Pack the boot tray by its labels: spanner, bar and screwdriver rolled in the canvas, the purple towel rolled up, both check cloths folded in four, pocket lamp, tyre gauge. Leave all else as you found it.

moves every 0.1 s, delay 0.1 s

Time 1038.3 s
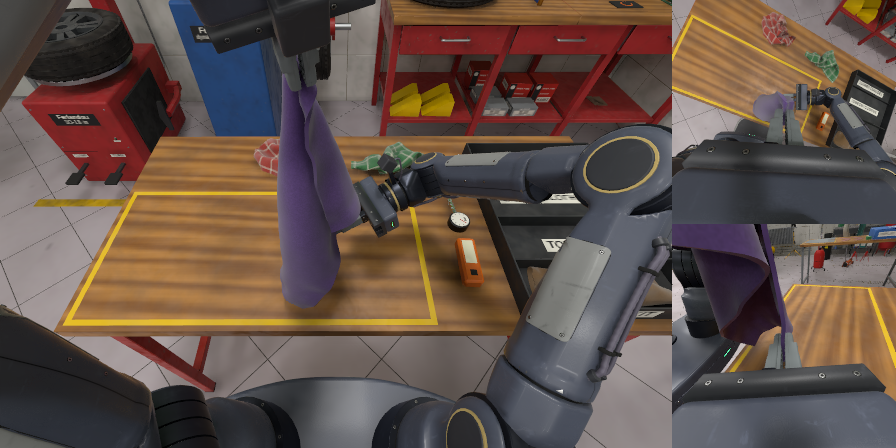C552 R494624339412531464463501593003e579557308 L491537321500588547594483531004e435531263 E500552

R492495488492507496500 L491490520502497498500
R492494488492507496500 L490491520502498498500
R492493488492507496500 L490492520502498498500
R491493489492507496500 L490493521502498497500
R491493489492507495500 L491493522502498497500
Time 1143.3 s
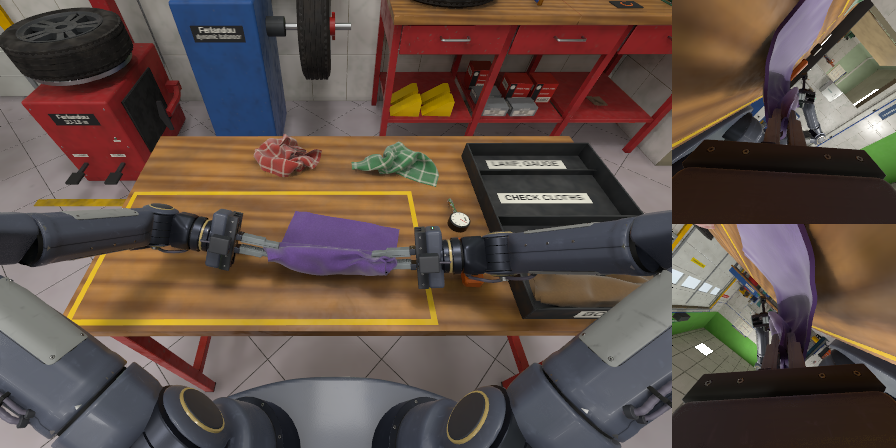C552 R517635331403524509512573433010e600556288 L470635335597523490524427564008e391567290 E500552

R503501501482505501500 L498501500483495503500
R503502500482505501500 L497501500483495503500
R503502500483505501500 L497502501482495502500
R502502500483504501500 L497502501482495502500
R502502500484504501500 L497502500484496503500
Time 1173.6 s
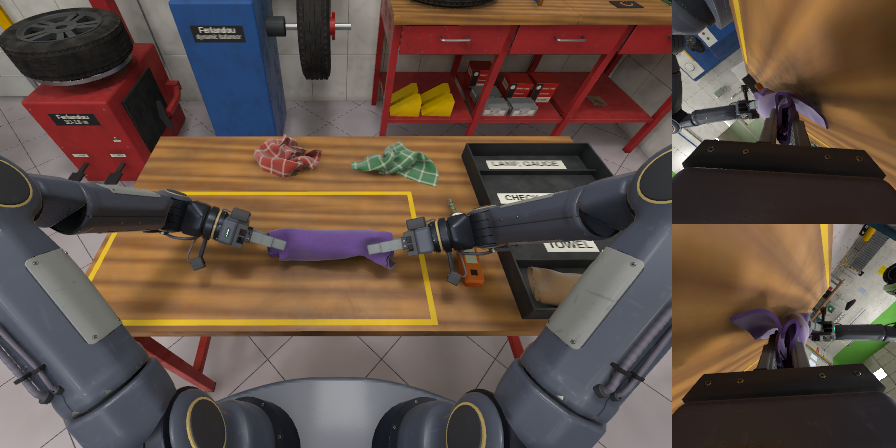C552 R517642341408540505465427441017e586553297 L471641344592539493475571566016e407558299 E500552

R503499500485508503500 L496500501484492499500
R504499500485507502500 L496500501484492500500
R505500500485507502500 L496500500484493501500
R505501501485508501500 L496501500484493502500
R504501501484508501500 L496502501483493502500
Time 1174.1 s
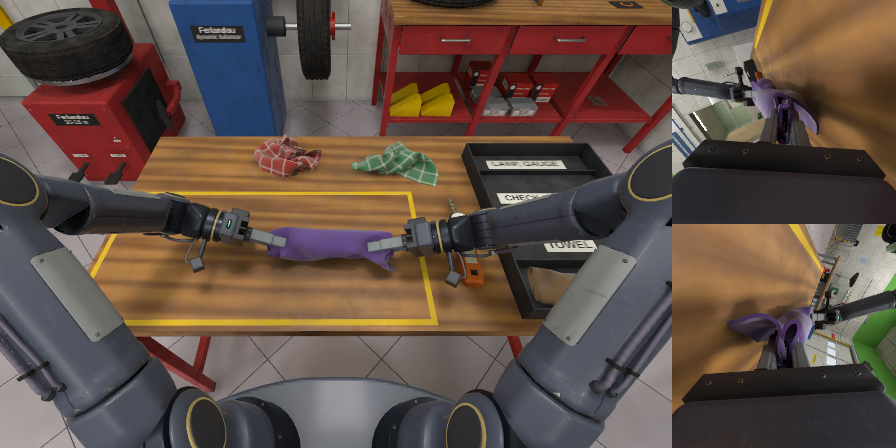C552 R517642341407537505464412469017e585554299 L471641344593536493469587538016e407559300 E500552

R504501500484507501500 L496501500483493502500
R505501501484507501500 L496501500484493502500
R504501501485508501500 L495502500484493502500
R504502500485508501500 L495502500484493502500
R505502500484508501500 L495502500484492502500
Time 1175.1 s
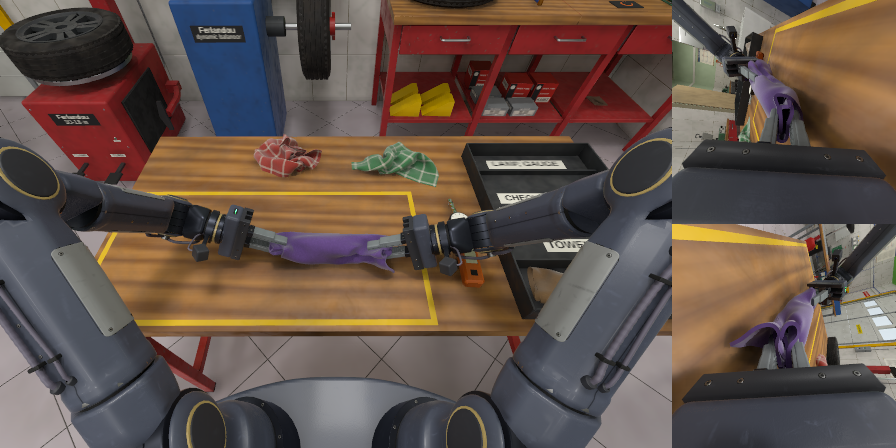C552 R517644342408538505465410528017e582553301 L471644344593537494463590477015e412558302 E500552

R505504499486508497500 L496504498486494505500
R504503498488507497500 L495503498488494505500
R504502499490505497500 L495502499491495504500
R505502500493504498500 L496502499494497503500
R504501500 L496502500496498503500
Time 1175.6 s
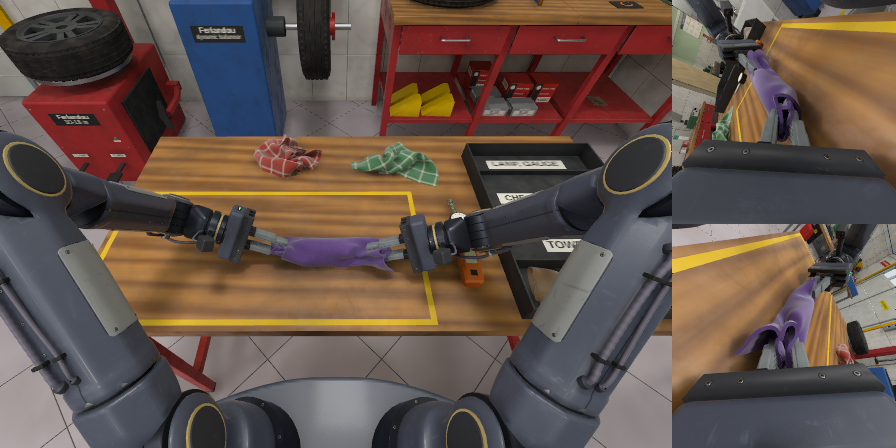C552 R517646341410543505466422553017e580552301 L471645344591542494461578452015e415556302 E500552

hold
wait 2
R505500500500501498515
R505500500500501498512
R504500500
hold
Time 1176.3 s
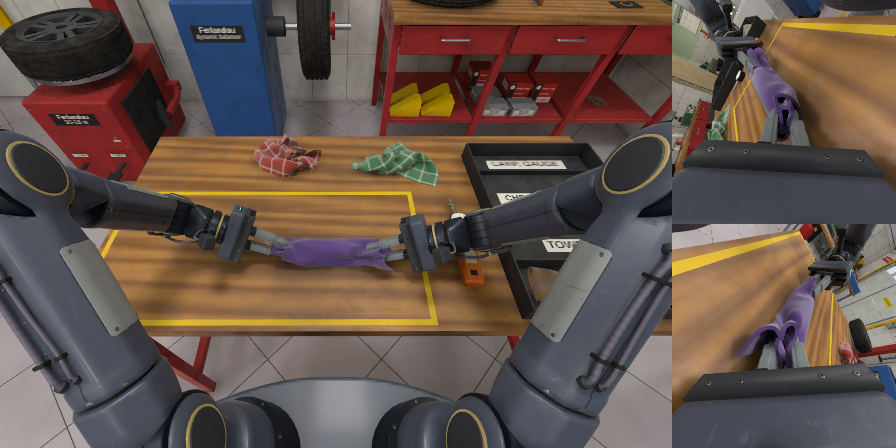C552 R517646341410543505466423555017e579552301 L471646344590543494460576449015e415556303 E500552

hold
R501499499500501500495
hold
hold
hold
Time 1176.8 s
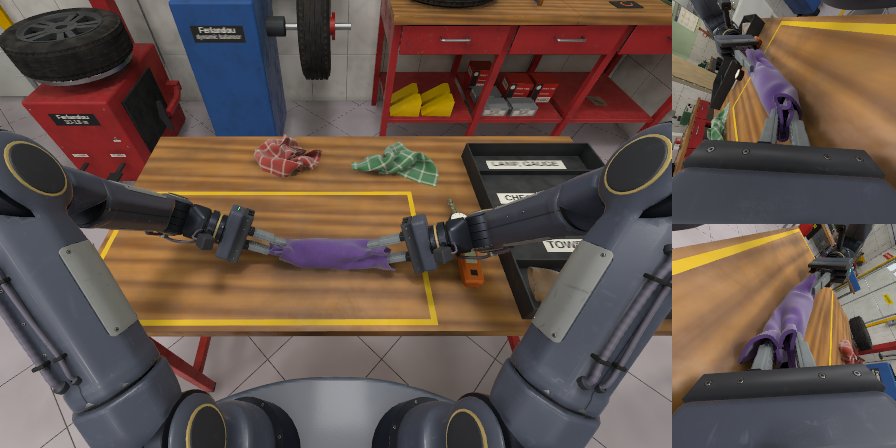C552 R518646341410544506467424556027e579552301 L470646344590544494460576449015e415556302 E500552

L500499499500500500500
hold
R501499499500500500504
hold
hold
R500500499
R500500499500500500504
R500499499500500500495
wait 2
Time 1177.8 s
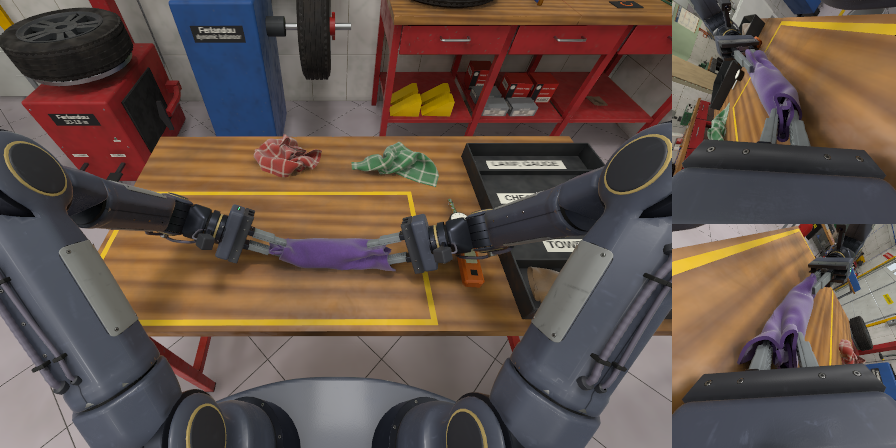C552 R518646341410544506467424556031e579552301 L470646344590544494460576449015e415556302 E500552

hold
R505498498502499499500
R510497498503498498500
R515496498504498498500
R518496498505497497500
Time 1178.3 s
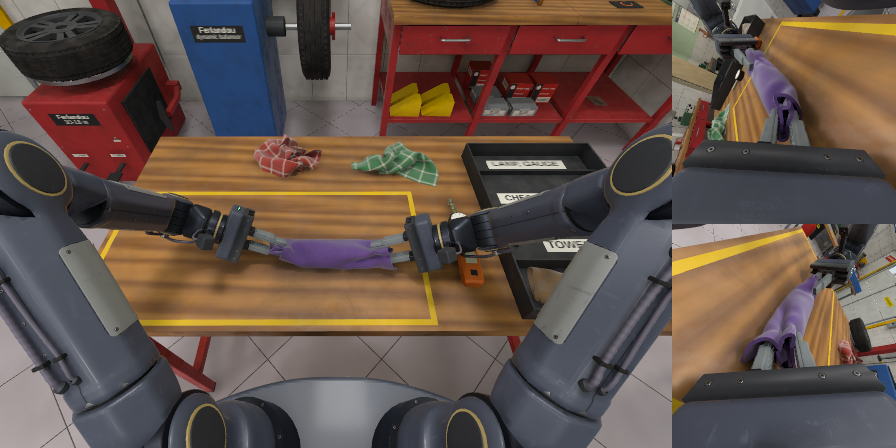C552 R521645341411545506464423553027e580551299 L470646344590544494460576450015e415556302 E500552

R518494498506496496503
R515492498507496495505
R514490498508495493500
R513489498508494491508
R511489498507495491500
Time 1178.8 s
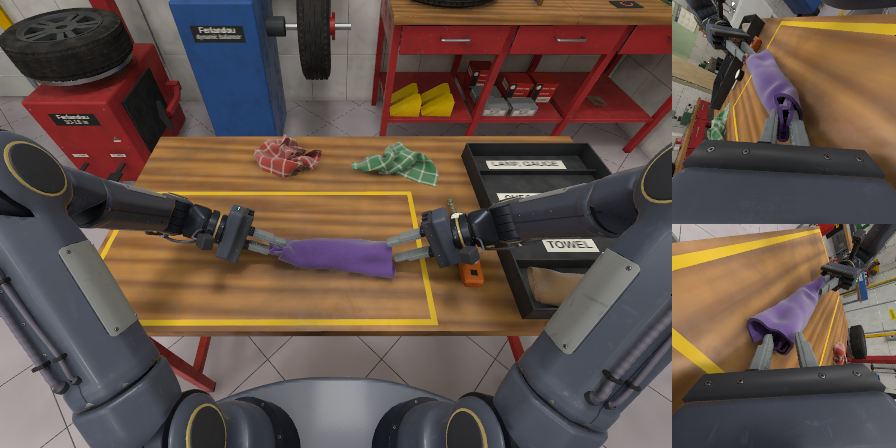C552 R530641340416553505452421539034e580547293 L470646344590544494460576449015e415556302 E500552

R508490498506496493500
R506492499505497495500
R504494499503498497500
R502497499502498498500
hold
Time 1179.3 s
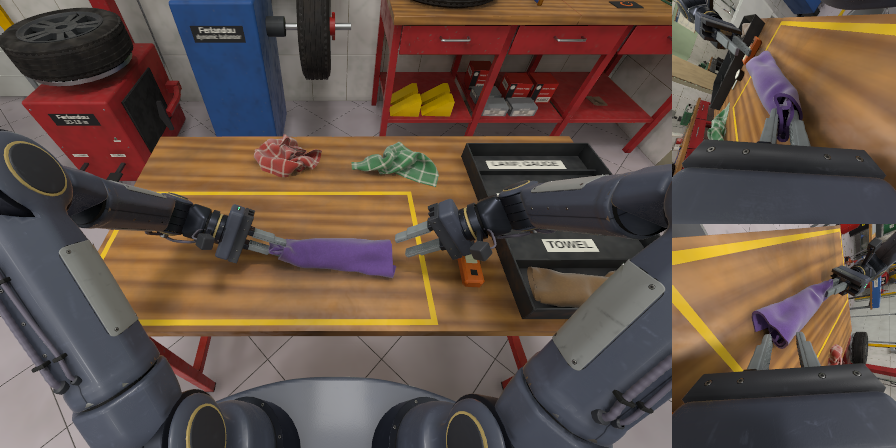C552 R533637340421561505443423529034e579542285 L470646344590544494460576449015e415556302 E500552

R500499499500500500500
R500499499
R500499499502498500519
R500499499516488499500
R500500499530477498537
R500500499536472497500
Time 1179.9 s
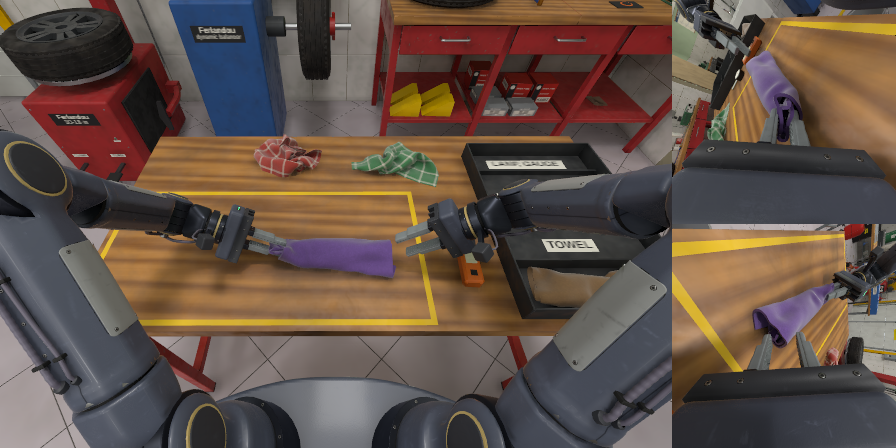C552 R534637340422562505440422515034e579542285 L470646344590544494460576449015e415556302 E500552

R501500500538470497540
R500500499537471498500
R500500499536471498518
R500499499537471497500
R500499499537471498500e510504497
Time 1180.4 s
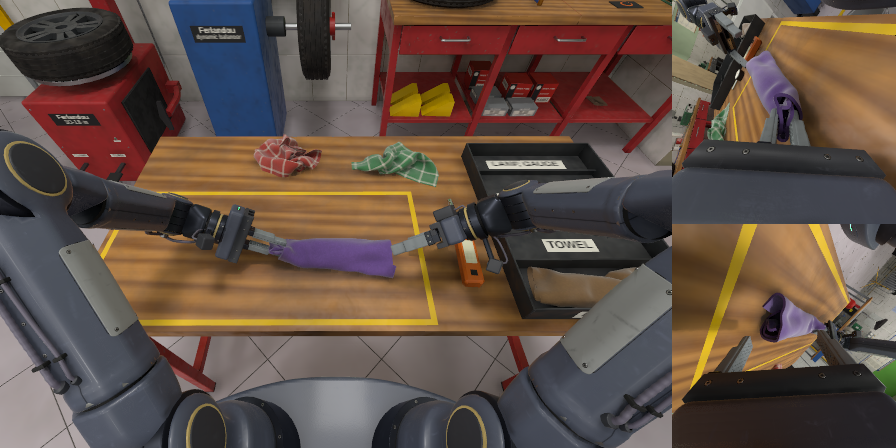C552 R534637340421562505448439440095e583543284 L470646344590544494460576449015e415556302 E500552

R500499499537471498500
R500500500535473498500
R500499500522483498500
R500499499508494499500
R500499499
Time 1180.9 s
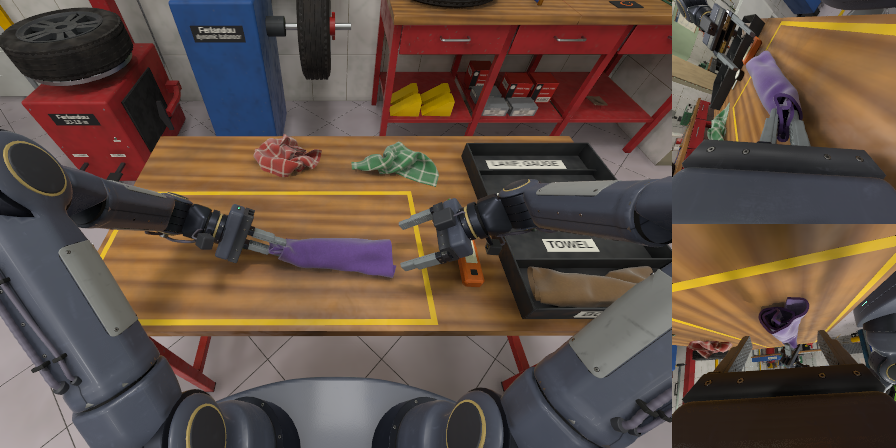C552 R534637340421562505492499400095e587545283 L470646344590544494460576449015e415556302 E500552

hold
R499500499
R496498499499500497500
R491497499499500493500
R486495500500500489500
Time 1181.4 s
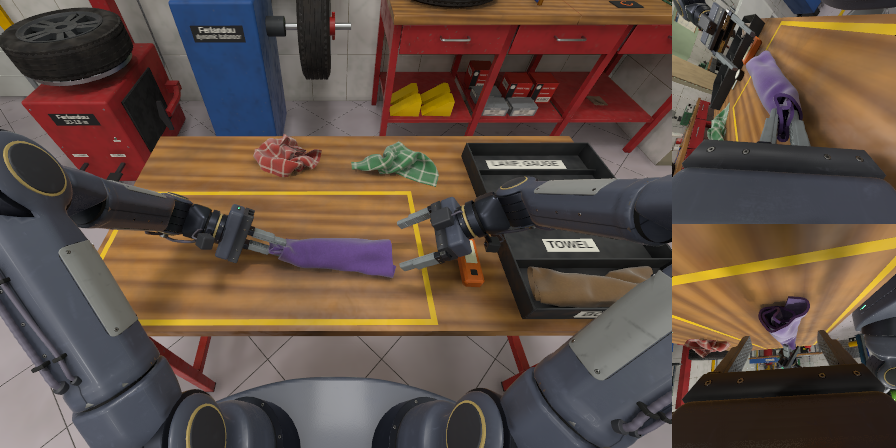C552 R533637340423563505493500400095e586544282 L470646344590544494460576449015e415556302 E500552

R482494500499500487500
R481493500499500486500
R481493501499500485500
R481494500499500486500
R481496500499500486500
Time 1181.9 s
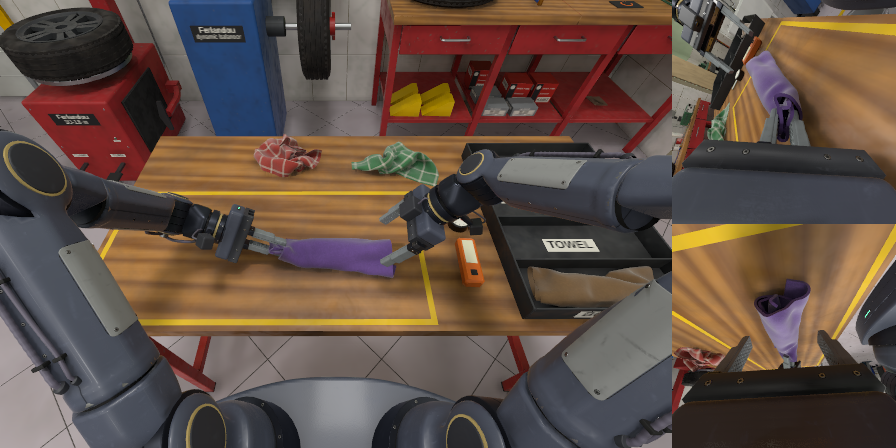C552 R523633341443582504493500400095e578539279 L470646344590544494460576449015e415556302 E500552

R480497500500500486500
R480498499500500486500
R479498498499500485500
R479499499499500486500
R481499500499500487500
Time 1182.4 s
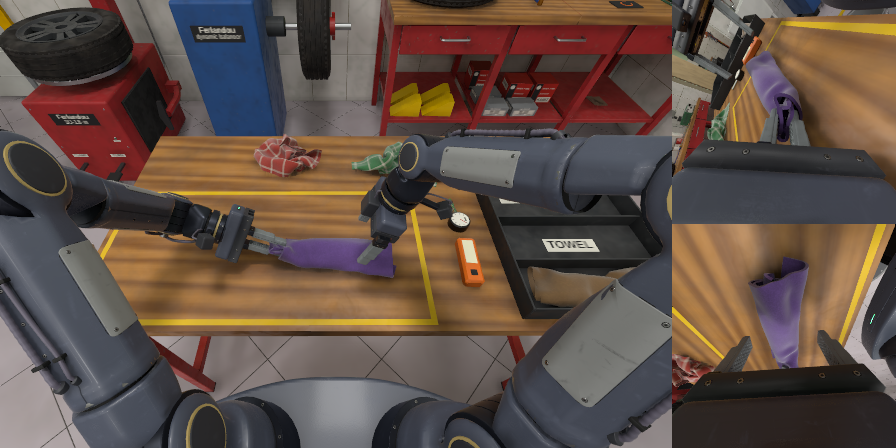C552 R511632341467594502494500400095e567537282 L470646344590544494460576449015e415556302 E500552

R485500500500501489500
R488500499500500492500
R492499498500500495500
R497499498500500497500
hold
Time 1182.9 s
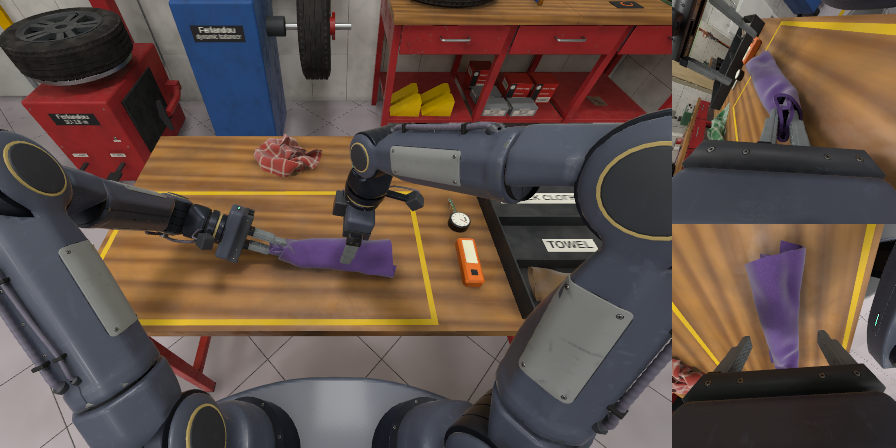C552 R504632341483598502493500400095e557537285 L470646344590544494460576449015e415556302 E500552

hold
R497503501500500499500
R493508502499500497500
R490513502499500494500
R489516503500500493500
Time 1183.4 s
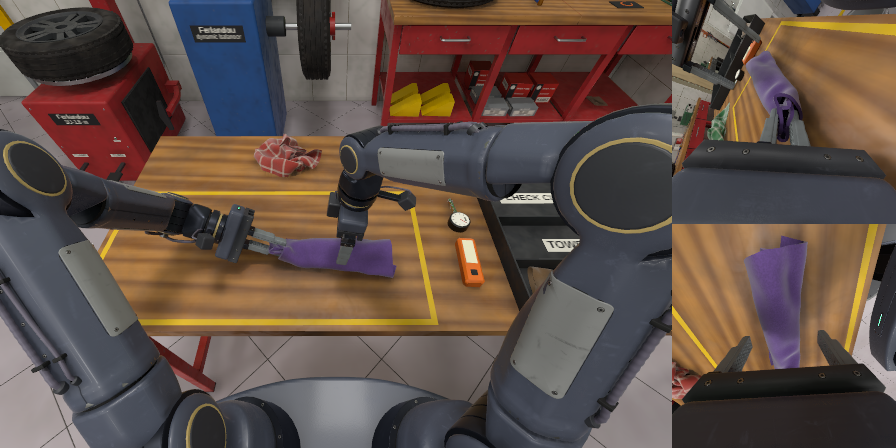C552 R502635342486599501493500400095e554537287 L470646344590544494460576449015e415556302 E500552

R489517502500500493500
R491518501500500494500
R493519501500500495500
R495520501500500497500
R496519501
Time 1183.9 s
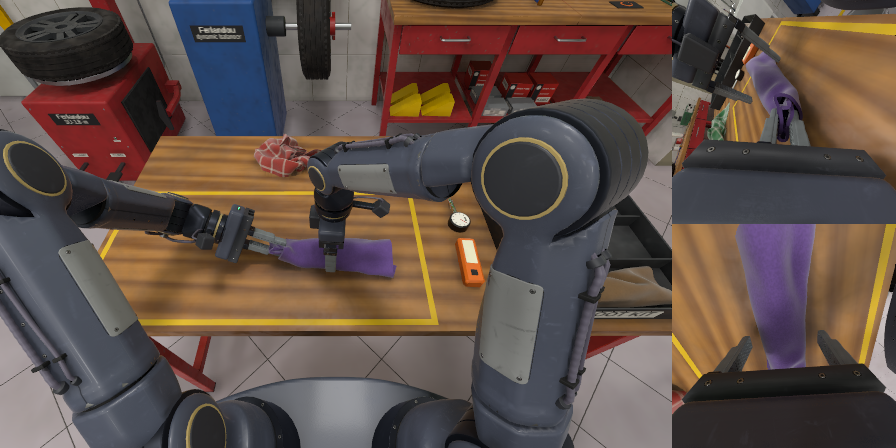C552 R497645343498600500493500400095e542541294 L470646344590544494460576449015e415556302 E500552

R498517500500500499500
R499513500
R499508500
R500504499
hold
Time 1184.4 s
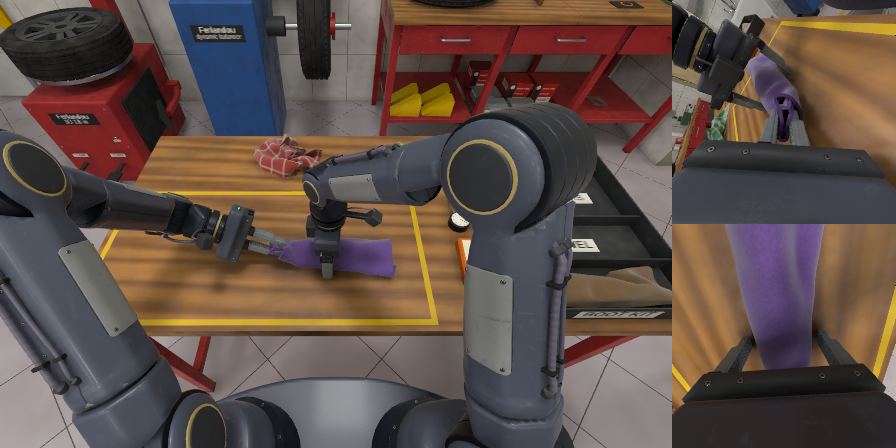C552 R496653344500600500493500400095e537545298 L470646344590544494460576449015e415556302 E500552

R501499499
hold
R501499499500500499488
R500499500
R500499501500500500476
hold
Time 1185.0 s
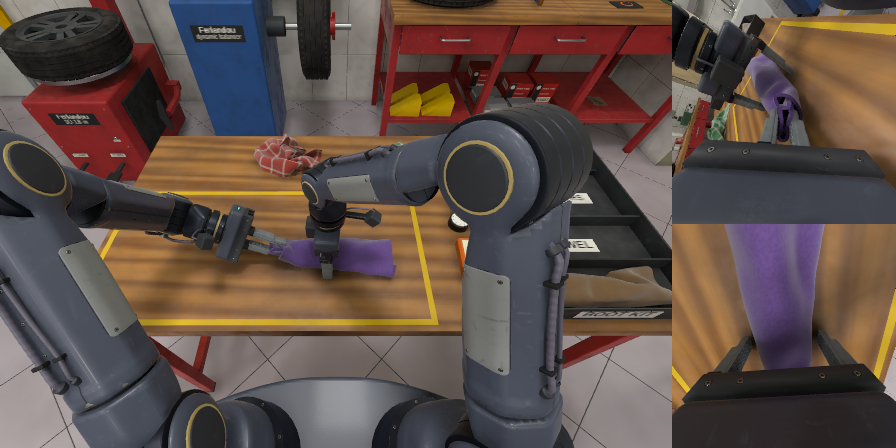C552 R496653344501600500493500400091e536545298 L470646344590544494460576449015e415556302 E500552

R502500500501500500475
R501500501
R501499501500500500490
R501500501500500500490
R501500500500500500490
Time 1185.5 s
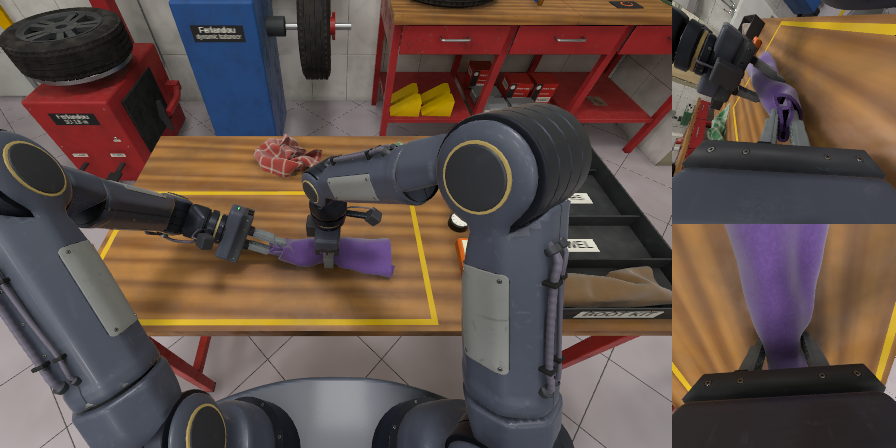C552 R496653345500600500493500400049e536545298 L470646344590544494460576449015e415556302 E500552

R501499500500500500490
R501499501500500501490
R501500501500500501490
R501500501500500500490
R501499501500500500490
